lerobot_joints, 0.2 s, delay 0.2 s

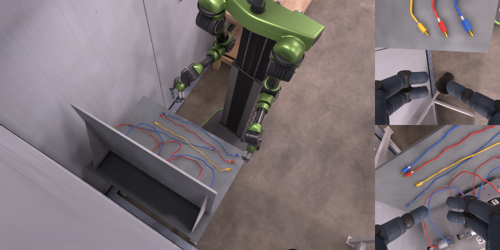R joints -2 -35 135 -32 -79 -63, 348 -249 1069, 58 12 -81, 15 96 25, 24, tips 0 -21 130, 12 20 130, -12 20 131. L joints 19 -24 119 -13 -107 -17, 313 342 974, 41 17 -90, -91 0 -41, 24, tips 0 21 129, 12 -20 130, -12 -20 130. Torso joints 828. Base. Camera 951 475 2692, -29 -30 -91, -67 74 -3
{"right_j1.pos": -1.7, "right_j2.pos": -35.1, "right_j3.pos": 134.9, "right_j4.pos": -32.5, "right_j5.pos": -79.3, "right_j6.pos": -62.9, "right_grip.pos": 19, "right_thumb_x.pos": 0.0, "right_thumb_y.pos": -21.2, "right_thumb_z.pos": 129.8, "right_index_x.pos": 11.5, "right_index_y.pos": 20.2, "right_index_z.pos": 130.5, "right_middle_x.pos": -11.5, "right_middle_y.pos": 19.9, "right_middle_z.pos": 131.0, "left_j1.pos": 19.5, "left_j2.pos": -23.6, "left_j3.pos": 118.6, "left_j4.pos": -13.4, "left_j5.pos": -107.5, "left_j6.pos": -17.1, "left_grip.pos": 19, "left_thumb_x.pos": 0.0, "left_thumb_y.pos": 21.3, "left_thumb_z.pos": 129.3, "left_index_x.pos": 11.5, "left_index_y.pos": -20.4, "left_index_z.pos": 130.4, "left_middle_x.pos": -11.5, "left_middle_y.pos": -19.5, "left_middle_z.pos": 130.3, "t1.pos": 828.0, "forward.pos": 0.0, "left.pos": 0.0, "turn_left.pos": 0.0}

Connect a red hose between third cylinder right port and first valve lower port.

{"right_j1.pos": -2.6, "right_j2.pos": -35.3, "right_j3.pos": 135.2, "right_j4.pos": -32.9, "right_j5.pos": -79.7, "right_j6.pos": -62.1, "right_grip.pos": 19, "right_thumb_x.pos": 0.0, "right_thumb_y.pos": -21.7, "right_thumb_z.pos": 129.8, "right_index_x.pos": 11.5, "right_index_y.pos": 20.5, "right_index_z.pos": 130.4, "right_middle_x.pos": -11.5, "right_middle_y.pos": 19.7, "right_middle_z.pos": 131.0, "left_j1.pos": 20.2, "left_j2.pos": -23.7, "left_j3.pos": 118.7, "left_j4.pos": -13.4, "left_j5.pos": -107.2, "left_j6.pos": -17.7, "left_grip.pos": 19, "left_thumb_x.pos": 0.0, "left_thumb_y.pos": 21.6, "left_thumb_z.pos": 128.9, "left_index_x.pos": 11.5, "left_index_y.pos": -21.2, "left_index_z.pos": 130.3, "left_middle_x.pos": -11.5, "left_middle_y.pos": -19.4, "left_middle_z.pos": 130.3, "t1.pos": 828.0, "forward.pos": 87.5, "left.pos": -47.9, "turn_left.pos": 5.7}
